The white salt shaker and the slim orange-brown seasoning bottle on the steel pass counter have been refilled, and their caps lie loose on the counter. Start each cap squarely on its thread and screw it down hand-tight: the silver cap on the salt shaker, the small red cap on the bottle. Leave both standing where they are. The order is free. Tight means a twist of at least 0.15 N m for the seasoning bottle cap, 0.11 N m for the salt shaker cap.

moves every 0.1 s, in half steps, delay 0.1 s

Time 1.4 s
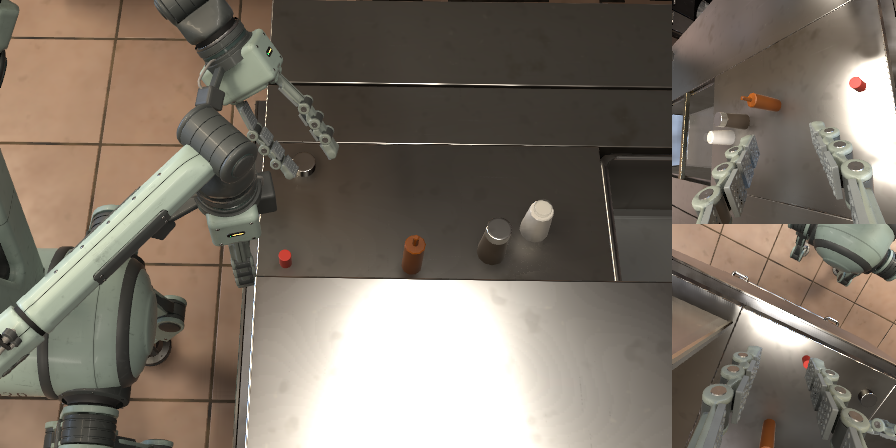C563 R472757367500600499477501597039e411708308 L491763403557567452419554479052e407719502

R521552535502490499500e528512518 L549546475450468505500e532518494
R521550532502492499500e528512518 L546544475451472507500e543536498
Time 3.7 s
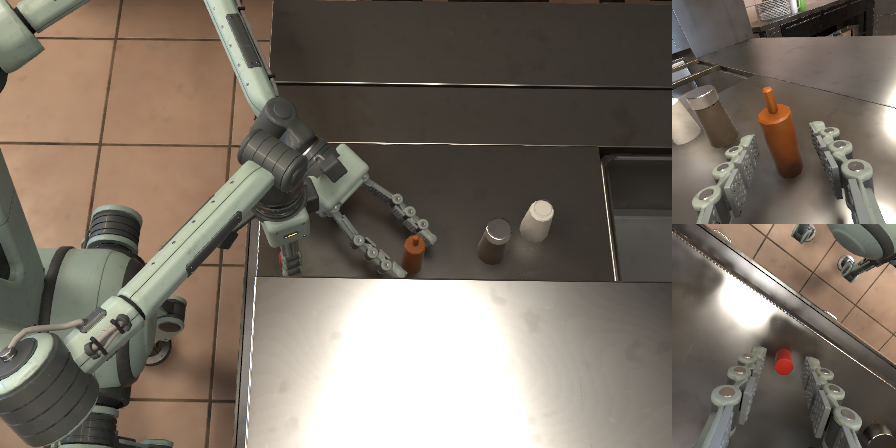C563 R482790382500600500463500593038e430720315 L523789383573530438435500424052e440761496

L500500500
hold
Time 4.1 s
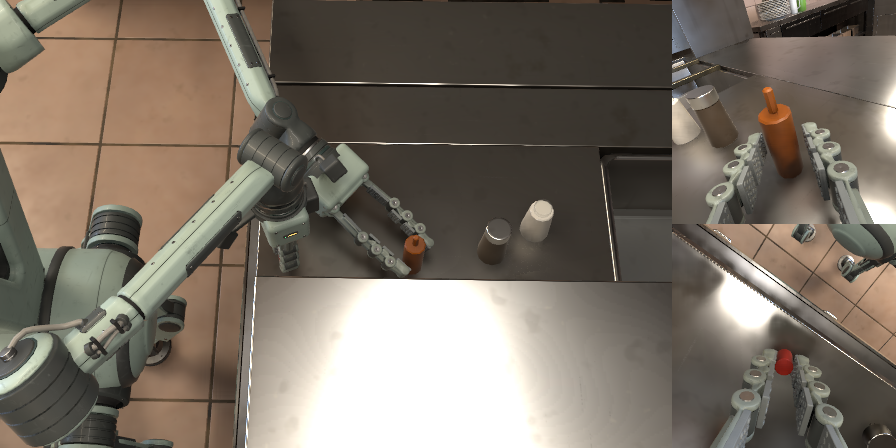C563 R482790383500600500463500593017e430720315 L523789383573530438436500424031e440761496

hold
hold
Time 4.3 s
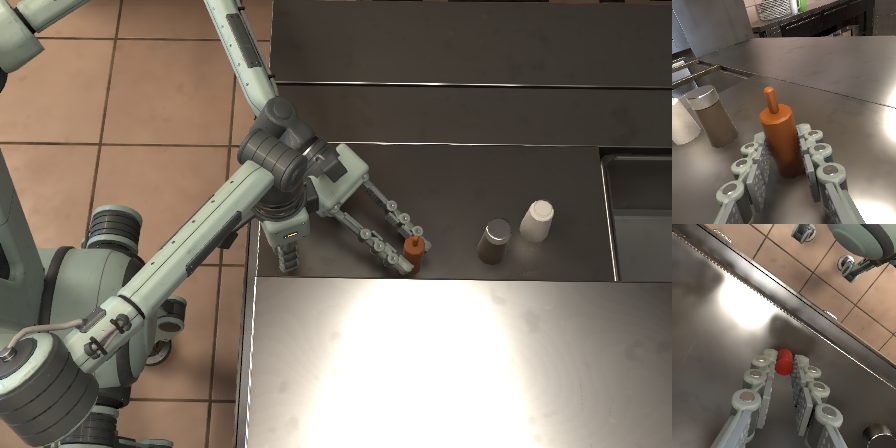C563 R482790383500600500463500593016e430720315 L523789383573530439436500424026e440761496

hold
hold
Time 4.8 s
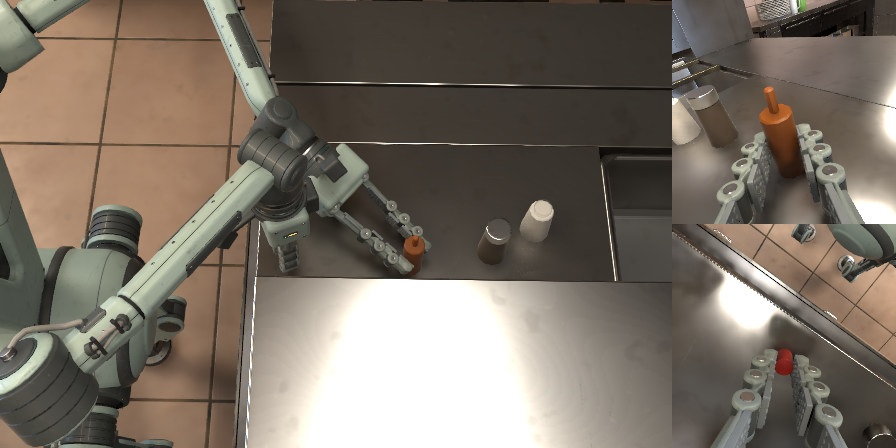C563 R482790382500600500463500593016e430720315 L523789383573530439436500424026e440761496

R524426501500502500500e495486522 L433486504
R547424500e508494538 L417494504
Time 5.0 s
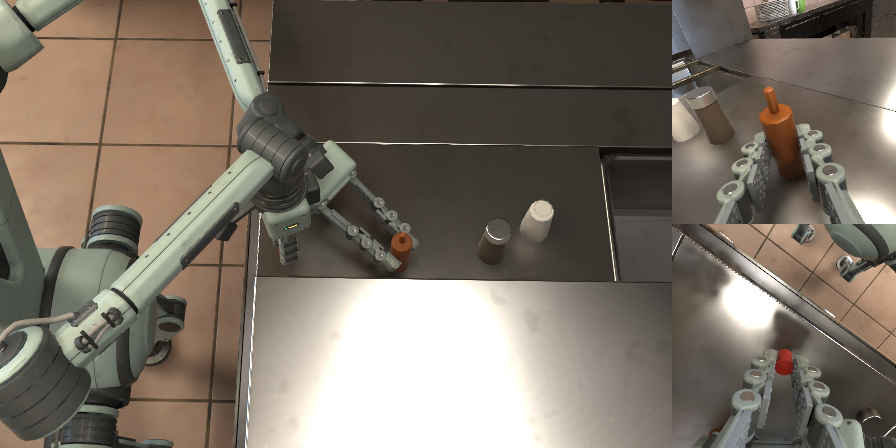C563 R483782382500600500463500593016e429718316 L517787383573530439436500424026e439760498

R568428501e519504552 L423496504
R577436499e527512564 L440496503
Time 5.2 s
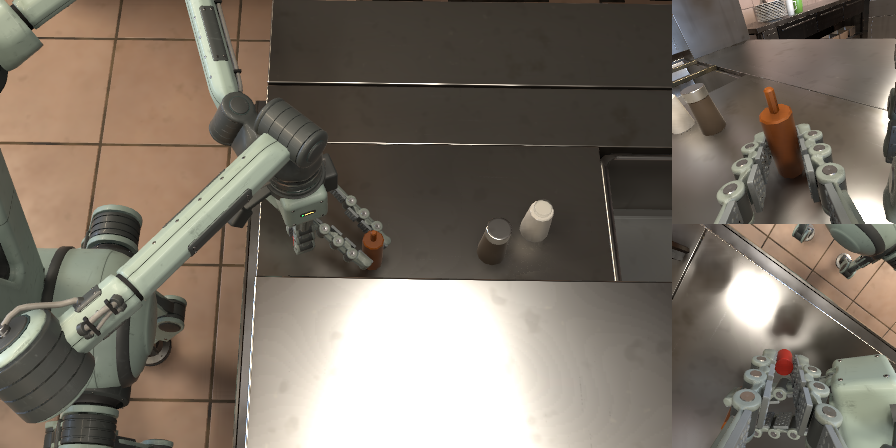C563 R489773382500600500464500593016e429718320 L507787384573530439436500423026e436760501

R570448499499502498500 L469498500
R554462499 L492500499
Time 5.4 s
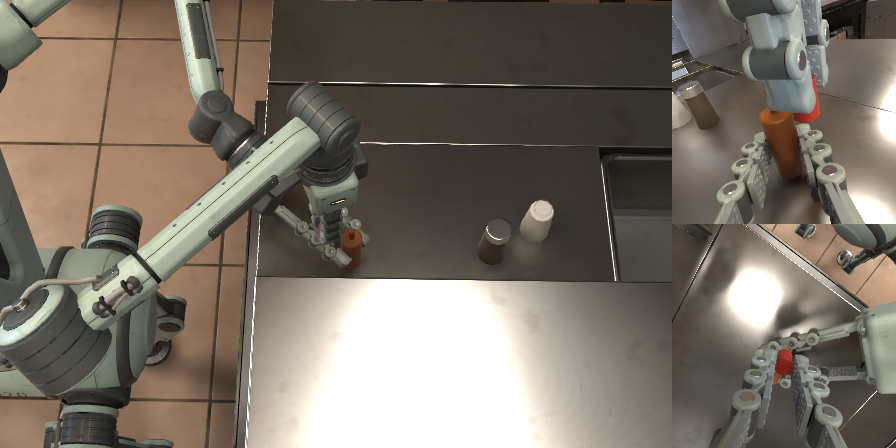C563 R498766382499600500464499593016e432719327 L502787384573530439436501423026e435761503

R528480500
hold
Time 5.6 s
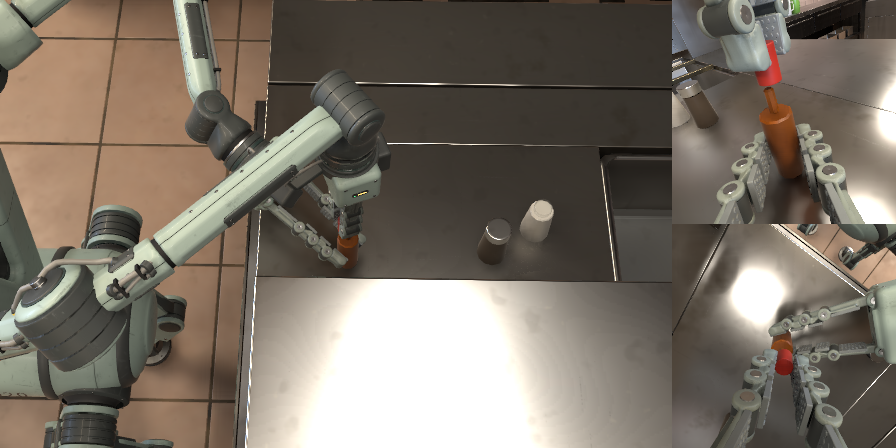C563 R503763382499600500464500593016e435721334 L501787384573530439436500424026e434761503

R502500499
hold
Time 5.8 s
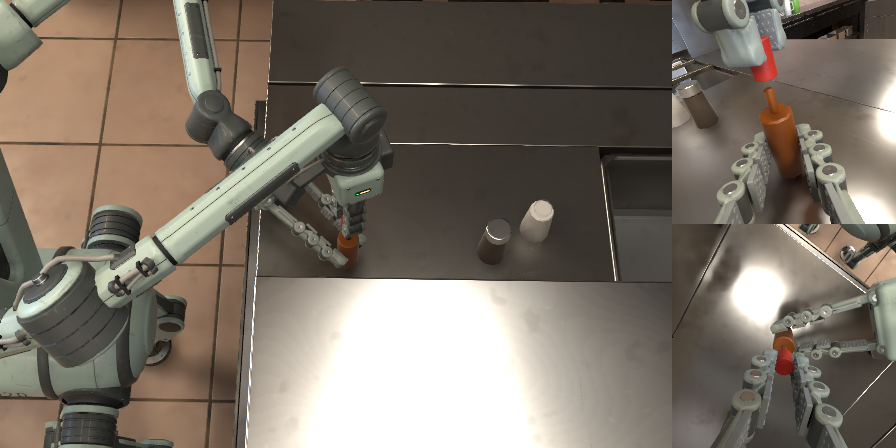C563 R503763382500600500464500593016e435721335 L501787384573530438435500424026e434761503

R500502500
R500512500
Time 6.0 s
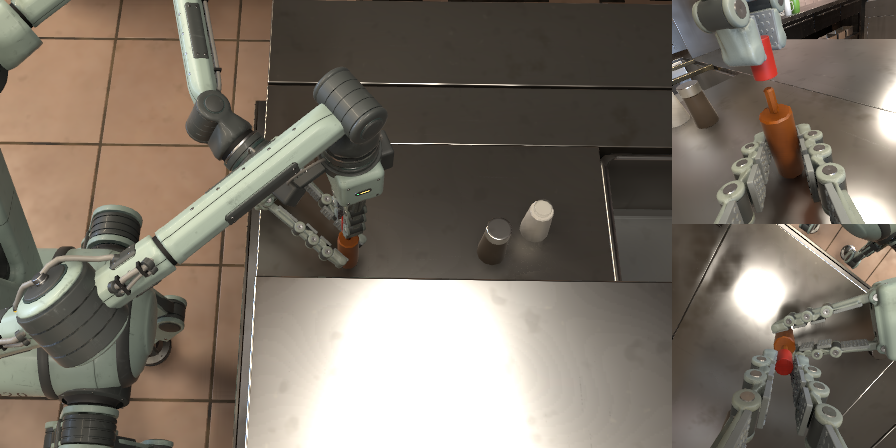C563 R503763382500600500464500593016e435721335 L501787384573530439436500424026e434761503

R501522502
R500526500
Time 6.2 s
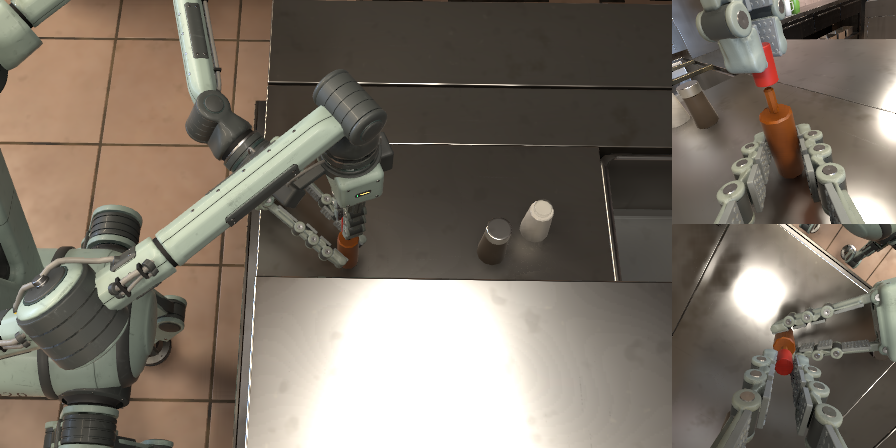C563 R503764382500600500464500593016e435721334 L501787384573530439436500424026e434761503

R500526500
R500522500
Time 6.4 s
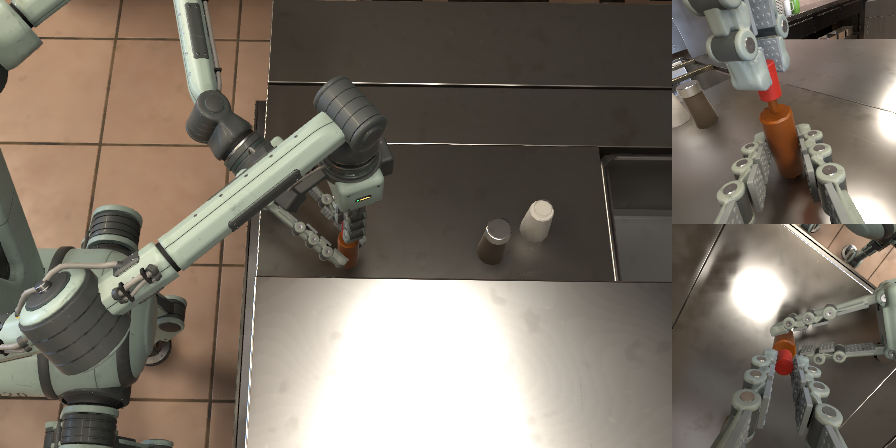C563 R503767382500600500464500593016e436722333 L501787384573530438435500424026e434761503

R500516500500504500500
R500508500500528500500
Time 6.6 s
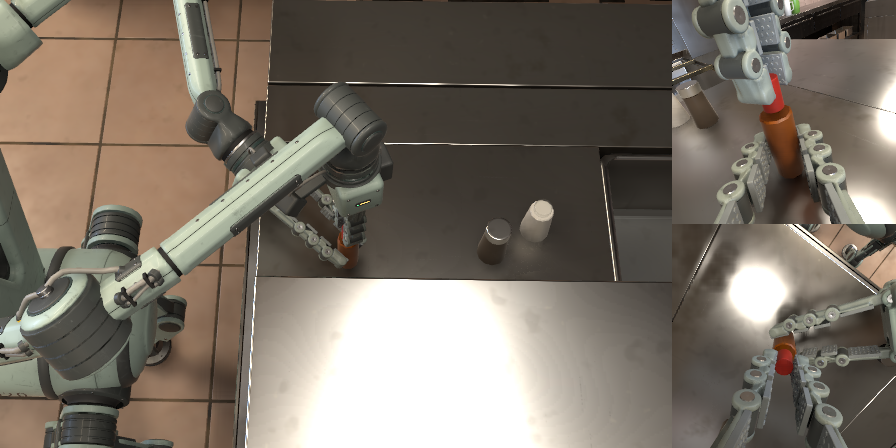C563 R503770382500600500465500594016e436723332 L501787384573530438435500424026e434761503

R500502500500558500500e492490506
R498502501500586500500
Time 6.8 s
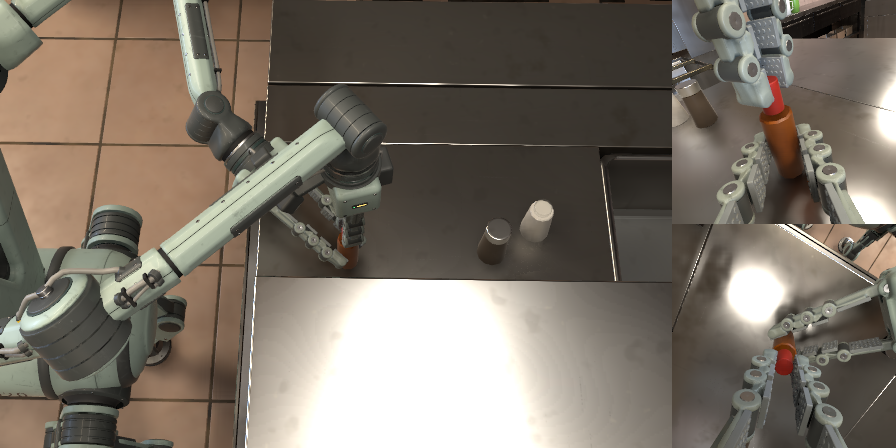C563 R503770382500600500473500596016e436723332 L501787384573530438435500424026e434761503

R498502501500604500500
R500502503500610500500e487482516
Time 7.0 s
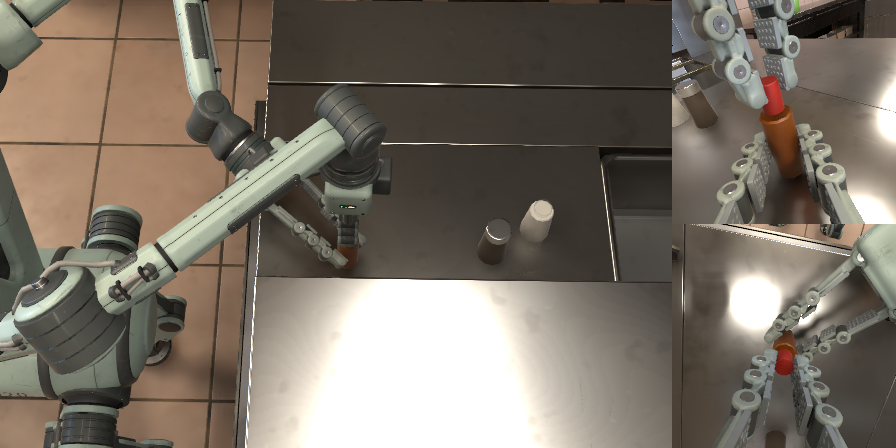C563 R503770382500600500515500599016e435721333 L501787384573530438435501424026e435761503

R500502503500612500500e492490509
R498502501500612500500
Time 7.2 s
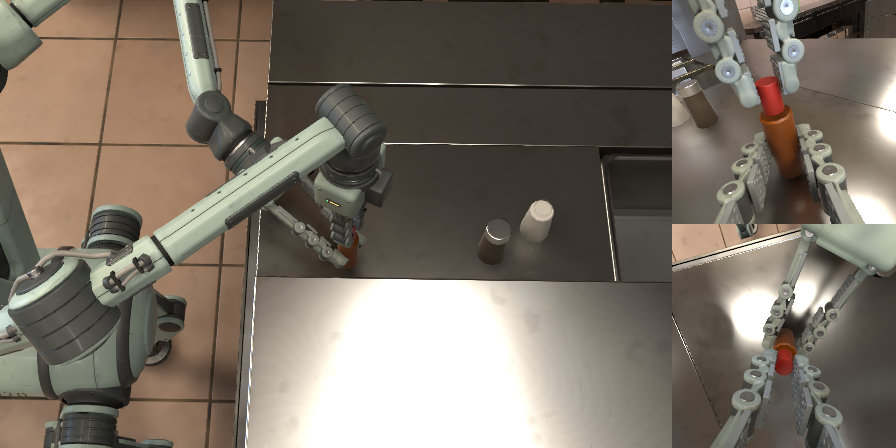C563 R503770382500600500555500584016e434719335 L501787384573530439436500424026e434761503

R500504500502612499500e499500498
R501502502502614499500
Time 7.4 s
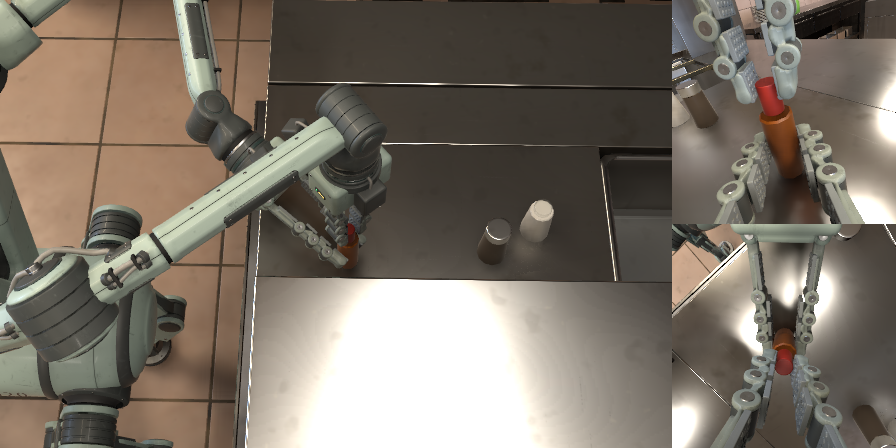C563 R503770382500600500585500553016e433719335 L501787384573530438435500424026e434761503

R501502502500614500500e502502499
R501502502500612500500
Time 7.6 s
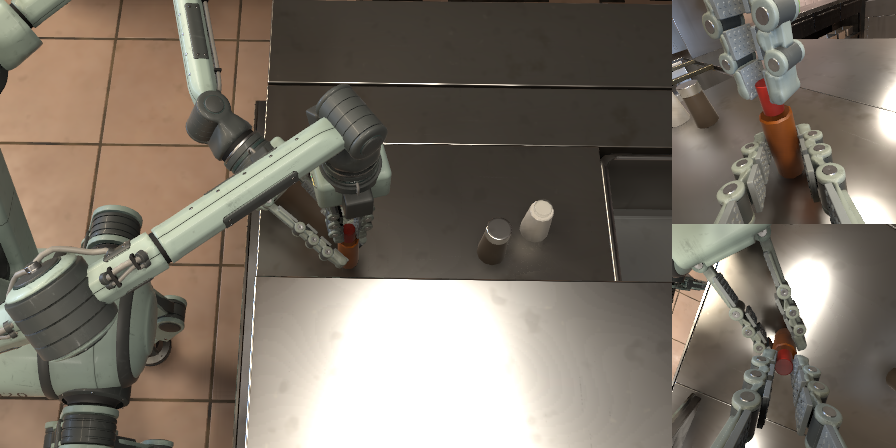C563 R503770382500600500599500512016e433719335 L502787384573530439436501424026e434761503

R500504500500612500500e500500497
R500502500499612498500e501502494
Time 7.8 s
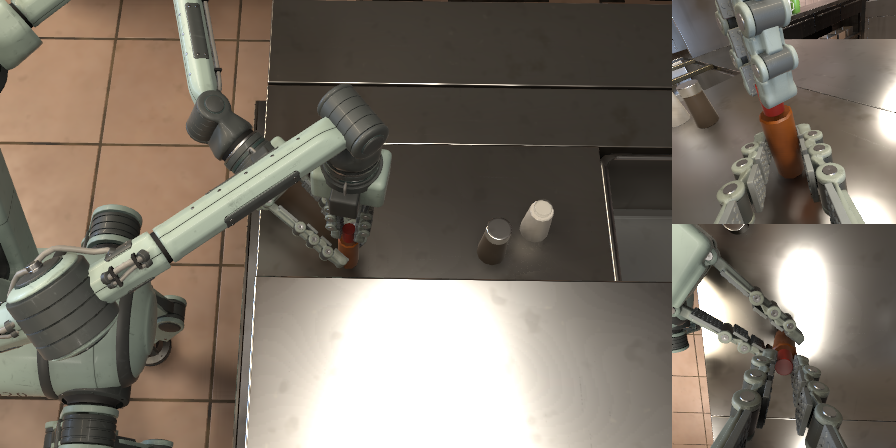C563 R503770382499600500595501470016e433719335 L502787384573530439436500424026e434761503

R501502502499612498500
R501502502500614500500e500504497
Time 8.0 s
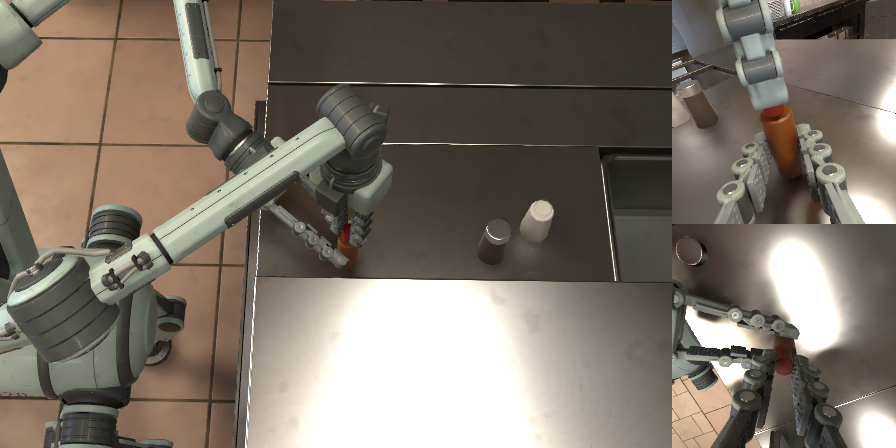C563 R503770382499600500574500433016e433719335 L502787384573530438436500424026e435761503

R500502500499614498500
R500502500499614498500e497500497
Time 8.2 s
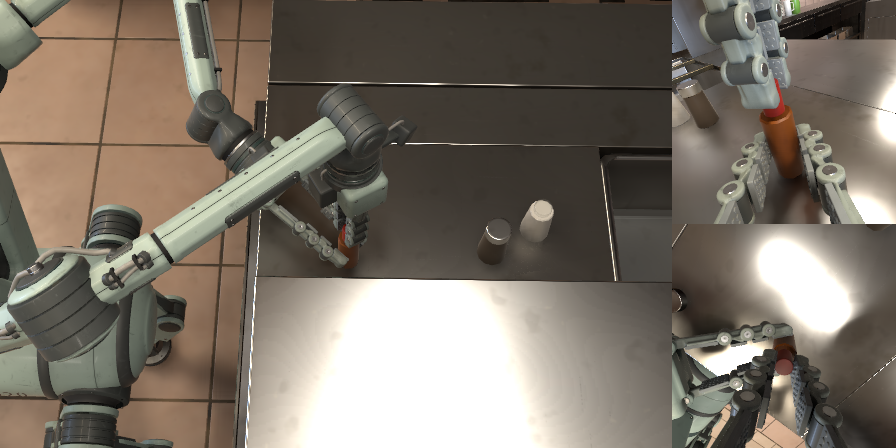C563 R503770382499600500539500408016e434719335 L502787384573530439436500423026e435761503

R500500500499612498500
R502502499500612500500e500502497
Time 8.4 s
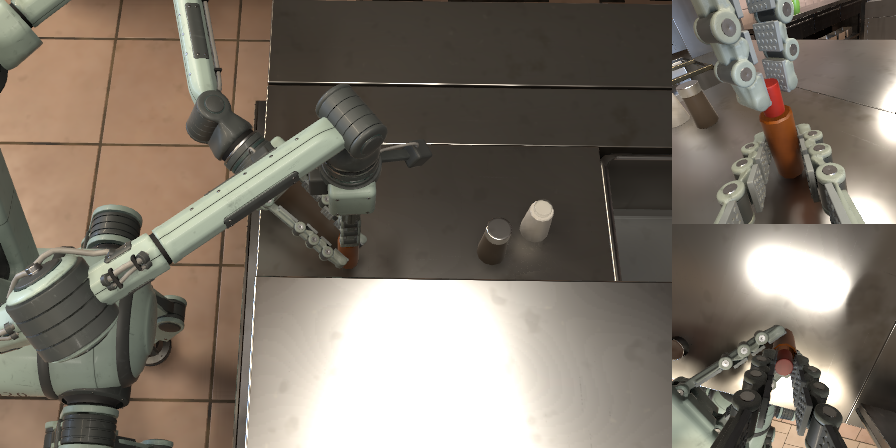C563 R503770382500600500496500400016e433719335 L501787384573530438436500424026e435761503

R502502499500614500500e502502496
R502502499500614500500e502502499
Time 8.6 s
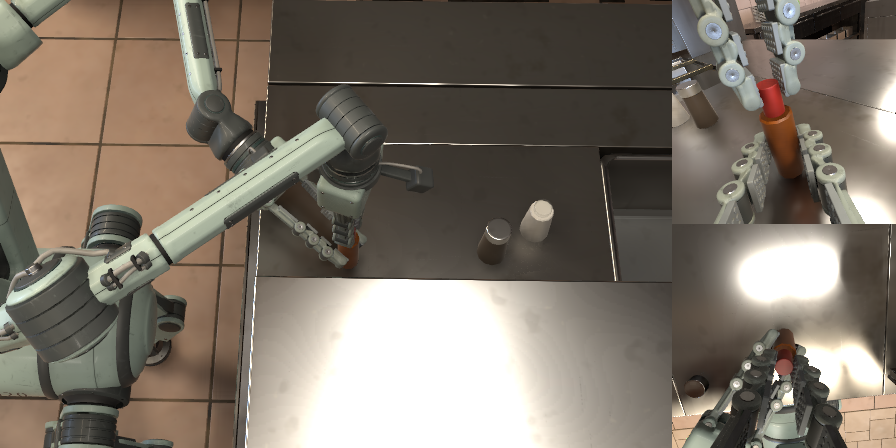C563 R503770382500600500455500411016e433719335 L501787384573530438435500424026e435761503

R500500500499614498500
R500500500499612498500e498498501
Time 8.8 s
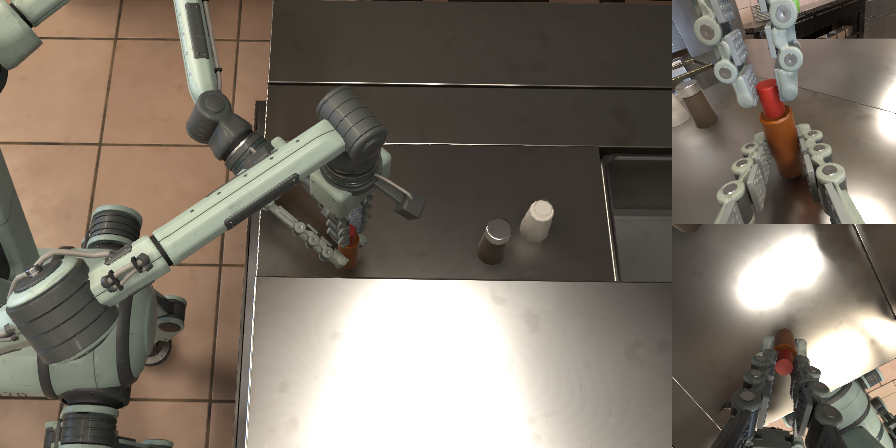C563 R503770382500600501429500430016e433719335 L502787384573530438435500424026e435760503

R500500500500614500500e505506496
R500502500501614502500
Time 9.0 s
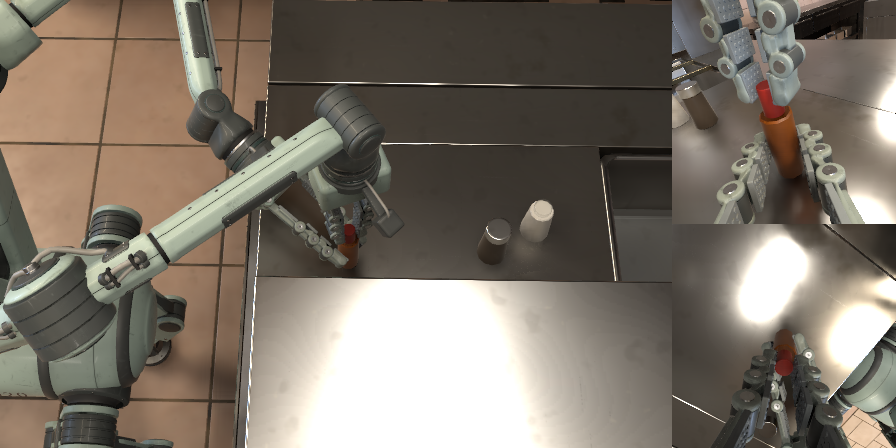C563 R503770382500600500403500475017e433718335 L501786384573530438435500424026e434761503

R500502500500614500500
R500500503500606500500
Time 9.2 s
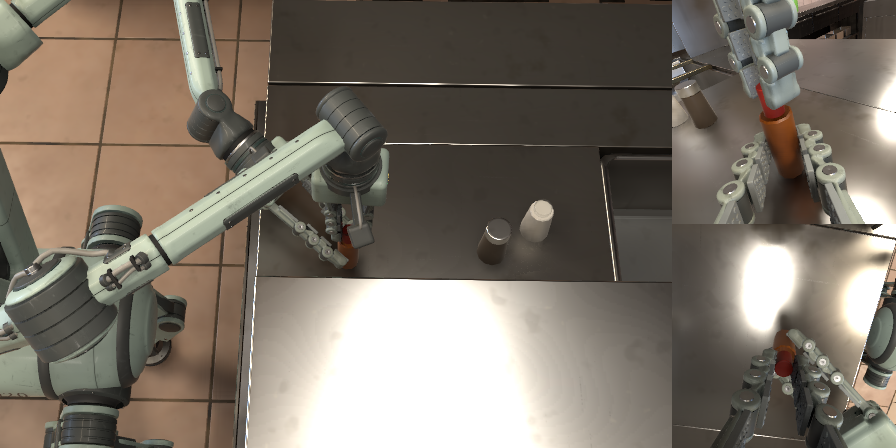C563 R503770382500600500402500518017e433719335 L502787384573530438435500424026e434761504

R500500503500590500500
R500500500500554500500
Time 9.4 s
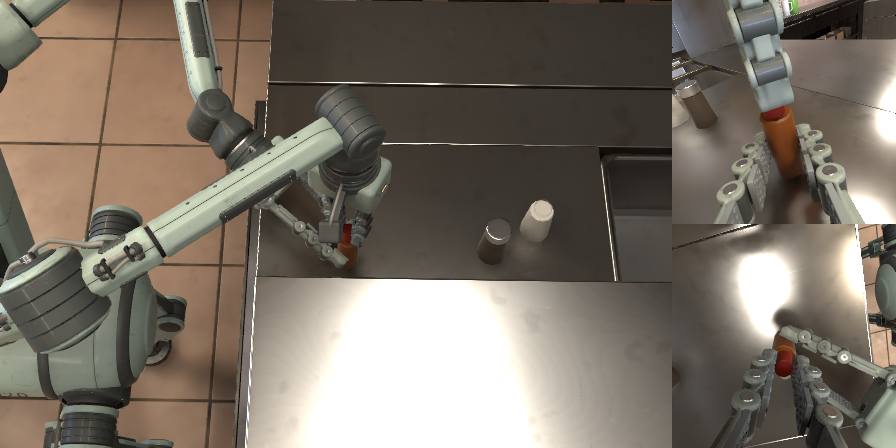C563 R503770382500600500411500546017e432717337 L501787384572530438435500424026e434761504

R500500500
R500500500500504500500
